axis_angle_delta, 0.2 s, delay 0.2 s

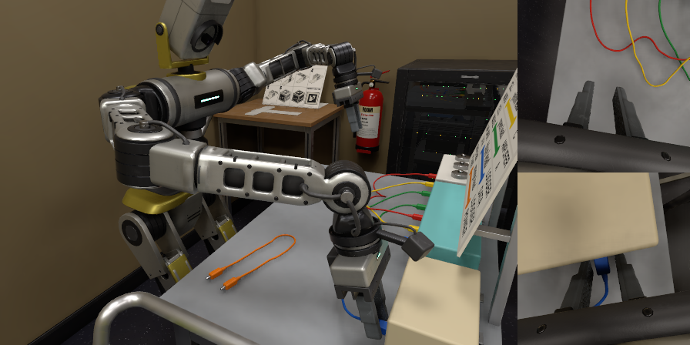R 632 -302 900, 28 0 -96, 0 -100 0, 29. L 415 294 1028, 29 1 -96, 1 -100 -1, 25. Base. Camera 701 -727 1292, -49 79 -37, 86 51 -3

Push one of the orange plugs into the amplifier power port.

right position: -0.6 -0.1 2.2; rotation: -0.02 0.03 -1.00 0.5
base: 0.0 0.0 0.0
